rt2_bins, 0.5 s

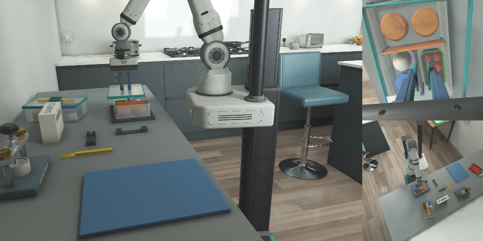R 434 -13 115, 0 -1 -100, 99 11 0, 22. Base. Camera 291 1267 383, -7 -95 -32, -100 7 -2

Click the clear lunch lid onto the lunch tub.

0 118 135 111 127 127 138 218 128 128 128
